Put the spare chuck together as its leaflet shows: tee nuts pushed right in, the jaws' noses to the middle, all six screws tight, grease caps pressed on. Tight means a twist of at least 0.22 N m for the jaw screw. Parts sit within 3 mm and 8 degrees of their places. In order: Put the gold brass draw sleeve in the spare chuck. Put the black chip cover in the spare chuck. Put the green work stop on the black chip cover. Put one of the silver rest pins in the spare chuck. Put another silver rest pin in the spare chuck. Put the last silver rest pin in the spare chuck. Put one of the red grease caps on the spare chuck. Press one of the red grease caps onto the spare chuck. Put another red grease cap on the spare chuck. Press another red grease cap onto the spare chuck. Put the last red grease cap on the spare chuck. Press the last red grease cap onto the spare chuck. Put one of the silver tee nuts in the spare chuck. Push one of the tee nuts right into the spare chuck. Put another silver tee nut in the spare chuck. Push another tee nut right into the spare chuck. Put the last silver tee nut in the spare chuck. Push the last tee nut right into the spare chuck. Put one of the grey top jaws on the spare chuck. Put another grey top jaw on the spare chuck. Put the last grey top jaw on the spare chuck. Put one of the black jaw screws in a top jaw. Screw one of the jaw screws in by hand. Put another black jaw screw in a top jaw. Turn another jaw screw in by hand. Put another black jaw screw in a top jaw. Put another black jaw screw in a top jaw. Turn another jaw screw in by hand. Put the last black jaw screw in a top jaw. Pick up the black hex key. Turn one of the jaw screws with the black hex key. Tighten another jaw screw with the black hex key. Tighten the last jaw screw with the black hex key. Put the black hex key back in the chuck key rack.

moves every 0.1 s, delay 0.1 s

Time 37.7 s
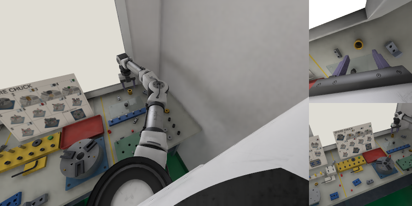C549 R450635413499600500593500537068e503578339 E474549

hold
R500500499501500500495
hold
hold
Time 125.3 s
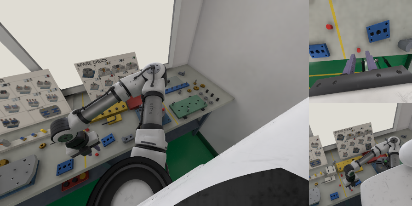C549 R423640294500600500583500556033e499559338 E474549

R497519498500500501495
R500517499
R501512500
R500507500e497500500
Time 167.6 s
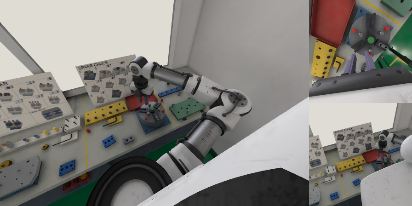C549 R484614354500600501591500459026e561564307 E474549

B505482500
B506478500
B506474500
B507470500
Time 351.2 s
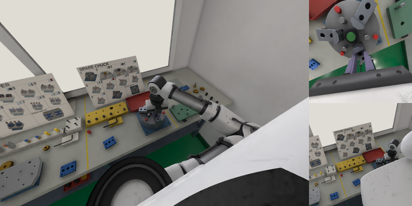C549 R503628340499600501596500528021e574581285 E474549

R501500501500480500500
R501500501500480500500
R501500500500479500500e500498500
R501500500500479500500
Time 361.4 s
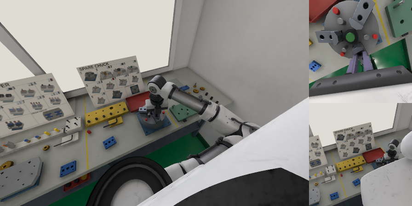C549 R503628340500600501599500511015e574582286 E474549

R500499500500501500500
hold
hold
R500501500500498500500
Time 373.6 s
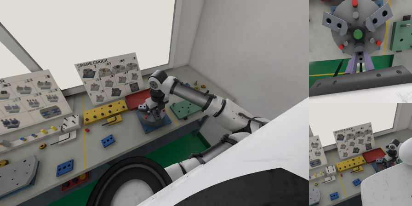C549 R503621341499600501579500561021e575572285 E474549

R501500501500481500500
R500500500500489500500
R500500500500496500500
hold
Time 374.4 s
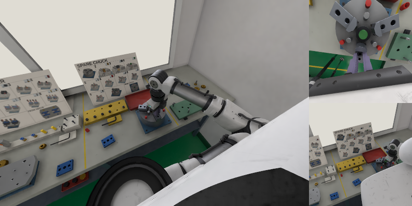C549 R503621341499600501567500574014e575573285 E474549

R500500500500502500500
R500500500500509500500
R500501500500516500500
R499501500500519500500e500495500
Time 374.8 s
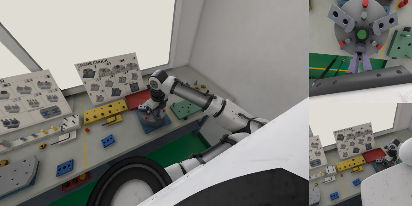C549 R503621341499600501575500566013e575573285 E474549

R499501500500520500500
R499501499500520500500
R499501499500520500500
R499501500499520500500
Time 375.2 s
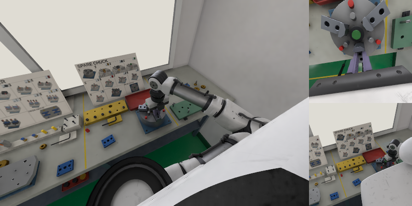C549 R503622341499600501591500542013e575572285 E474549

R498501500499521500500
R498501500500521500500e499494501
R499501500500519500500
R499501499500512500500
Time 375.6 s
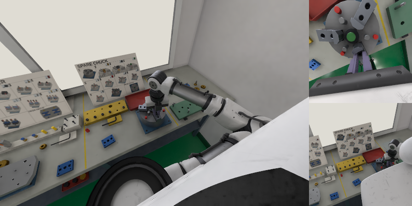C549 R503622341499600501599501513013e574571285 E474549

hold
R500501500
hold
R500501500499500500514
R500501500500500500508
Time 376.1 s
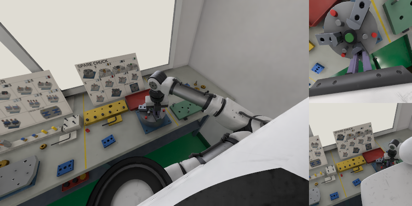C549 R503622340499600501600501509013e574571285 E474549

R500501500500499500500
hold
R500500500500498500500
R500499500500492500500
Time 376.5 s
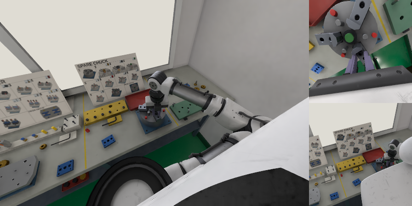C549 R503622340499600501599501511021e574571285 E474549

R501499500500484500500
R501500501500480500500
R501500501500480500500
R501500500500480500500
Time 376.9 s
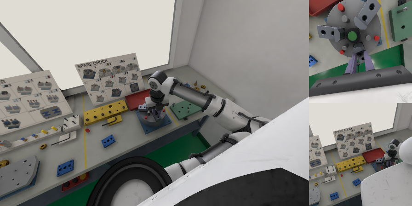C549 R503622341499600501592501538021e575572285 E474549

R501500500500480499500e500500500
R501501500500480499500
R501500501500480500500
R501499501500480500500e501501499
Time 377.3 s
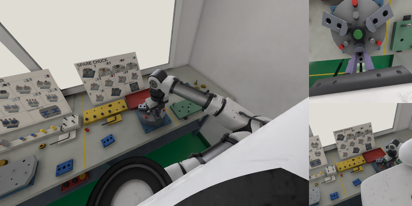C549 R503620341499600501579500561021e575572285 E474549

R501500501500481500500
R500500500500488500500
R500500500
hold
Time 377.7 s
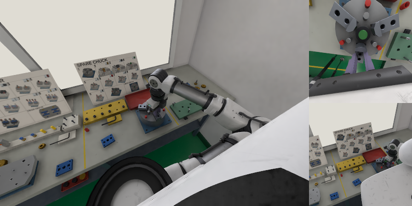C549 R503620341499600500567500574021e574572285 E474549

R500500500500500500479
hold
hold
hold
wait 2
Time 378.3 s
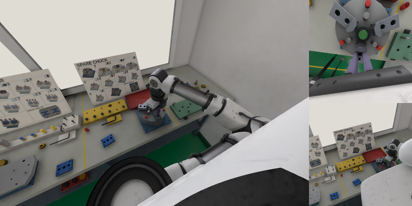C549 R503620341499600501567500574015e574572285 E474549

R500500500500501500500
R500500500500508500500
R500500499500516500500
R499500499500520500500
R499500499500520500500
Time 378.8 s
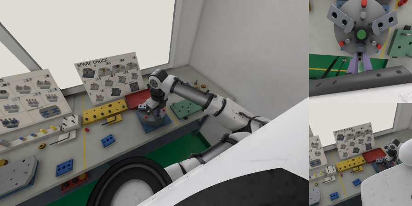C549 R503620341499600501577500563015e575572285 E474549

R499501499500520500500e500494500
R499501499500520500500
R499501500500520500500
R499501500500521500500
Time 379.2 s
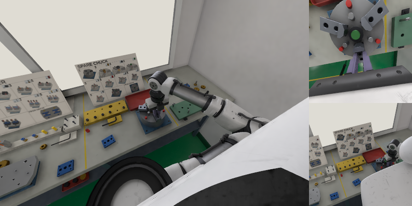C549 R503623341499600501592500538015e575573285 E474549

R499501500500521500500
R499501500500519500515
R499501500500512500506
hold
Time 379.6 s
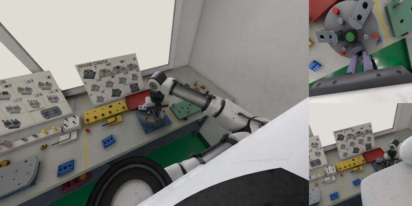C549 R503623340500600501599500511015e574572285 E474549

hold
hold
hold
R500499500500498500500
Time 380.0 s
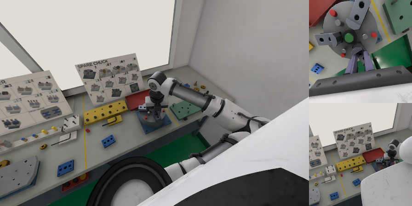C549 R503623340500600501600500509021e574572285 E474549

R500499500500491500500e500497500
R501500500500484500500
R501500500500481500500
R501501500499480500500
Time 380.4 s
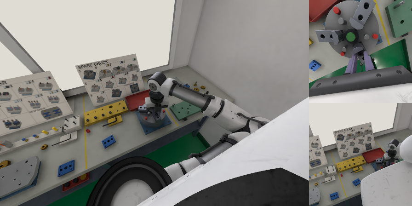C549 R503624340500600501597500524021e575573285 E474549

R501500501500480500500
R501500501500480500500
R501499500500479500500
R501500501500479500500
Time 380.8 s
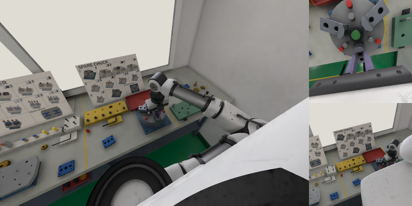C549 R503624341499600501586500552021e575575285 E474549

R501500501500480500500
R501500501500482500500e500499500
R500500500500488500500
R500500500
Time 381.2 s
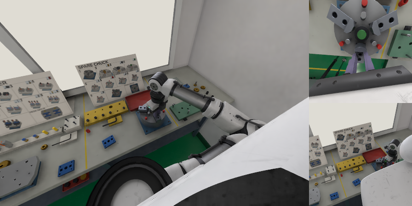C549 R503625341499600500568501573021e575576285 E474549

hold
R500500500500501500479
R500500500
hold
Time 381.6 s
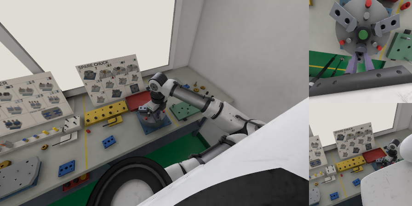C549 R503625341499600500567501574021e575576285 E474549

hold
R500500500500501500500
R500500500500508500500
R499500499500516500500
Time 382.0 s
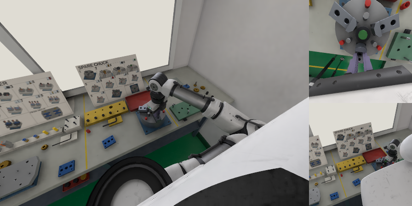C549 R503625341499600500570501571015e575576285 E474549

R499500499500520500500
R499500499500520500500e500495500
R499500499500520500500
R499500499500520500500
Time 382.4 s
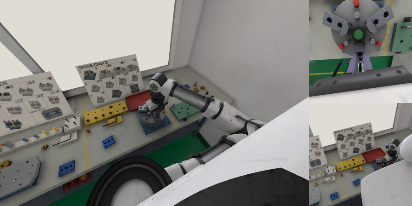C549 R503626341499600501586500551015e575576285 E474549

R499500499500520500500
R499500499500520500500e499495500
R499500499500520500500
R499500499499519500515
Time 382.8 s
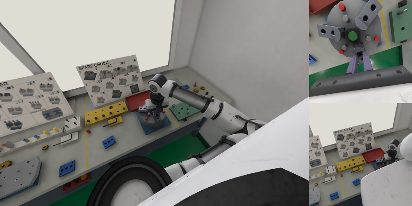C549 R503624341499600501597500524015e575573285 E474549

R499500500499512500506
R499500500500505500500
hold
R500500500500499500500
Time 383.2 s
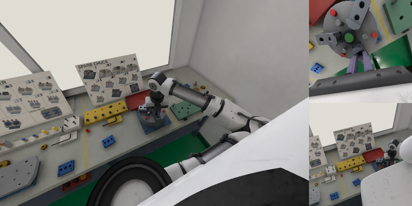C549 R502623340500600501600500509021e574572285 E474549

R501500500500491500500
R501500500500484500500
R501500501500480500500
R501500501500480500500
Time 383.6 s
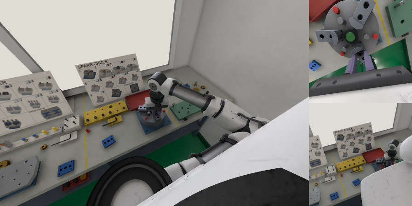C549 R503624340499600501597500524021e574573285 E474549

R501500500500480500500e500500499
R501500500500480500500
R501499501500480500500
R501499501500480500500
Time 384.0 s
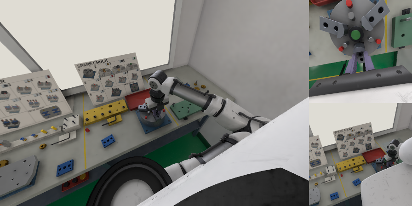C549 R503621341499600501586500552021e575572285 E474549

R501501500500480500500
R501500500500481500500
R500500501500488500500e500498500
R500500501
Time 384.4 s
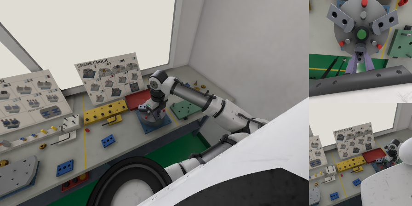C549 R503621341499600500568501573021e575573285 E474549

hold
R500500500500500500479
hold
hold
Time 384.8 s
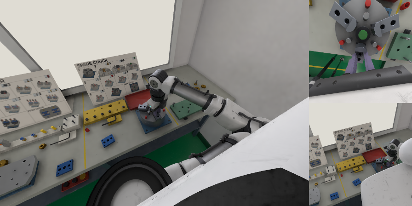C549 R503621341499600500567500574015e575572285 E474549

hold
R500500500500502500500
R500500499500508500500
R499500499500516500500
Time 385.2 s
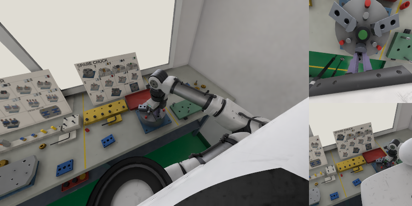C549 R503621341499600500572500569014e575572285 E474549

R499500499500520500500
R499500499500520500500
R499500499500520500500
R499500499500521500500
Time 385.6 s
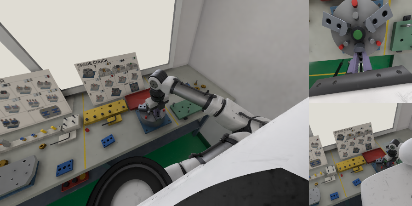C549 R503621341499600501589500545014e575572285 E474549

R499500499500521500500
R499500499500520500500e500494500
R498500499500520500500
R498500499500519500500
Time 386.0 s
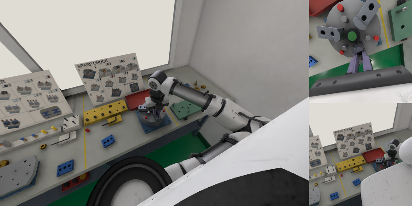C549 R503623340500600501598500521014e575572285 E474549

R499500499499513500500
hold
hold
R499500500500500500514
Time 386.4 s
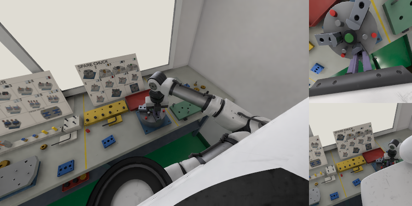C549 R503623340500600501600500509014e574572285 E474549

R499500500500500500508
hold
hold
R500500500
hold
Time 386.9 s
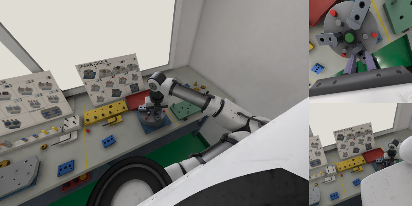C549 R502623340500600501600500509021e574572285 E474549

R500500500500498500500
R501500500500491500500
R501500500500484500500
R501500501500481500500
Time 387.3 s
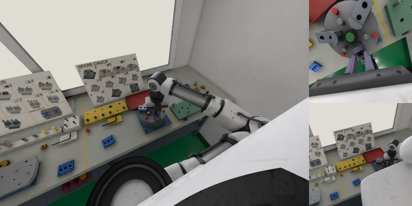C549 R503623340500600501598500521022e574573285 E474549

R501500501500480500500
R501500500500479500500e500500499
R501499500500480500500
R501499501500480500500
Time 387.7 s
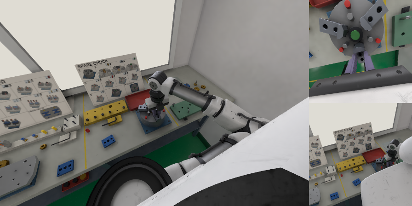C549 R503621341499600501587500549022e574572285 E474549

R501499501500480500500
R501501500500480500500
R501501500500481500500e500501500
R500500501500488500500
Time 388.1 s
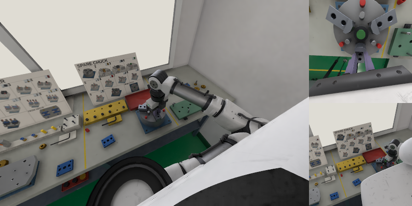C549 R503622341499600500570500572022e575574285 E474549

hold
R500501500
R500500500500500500479
hold
hold
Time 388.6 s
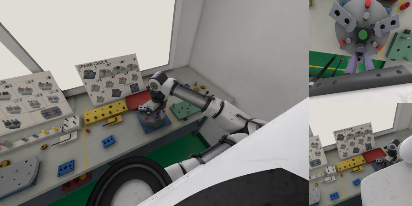C549 R503623341499600500567500574022e575575285 E474549

hold
hold
hold
R500500500500502500500
R500500499500508500500
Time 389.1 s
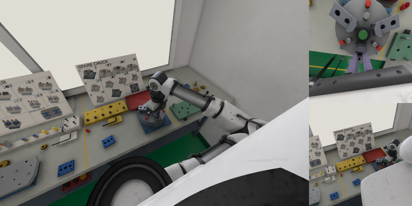C549 R503623341499600500567500574015e575575285 E474549

R499500499500516500500
R499500499500520500500
R499500499500521500500e500495499
R499500499500521500500
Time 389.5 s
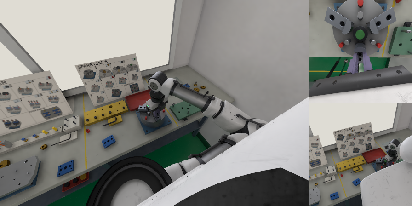C549 R503623341499600501582500558015e574574285 E474549

R499500499500521500500
R499500499500521500500
R499500499500521500500
R498500499499521500500
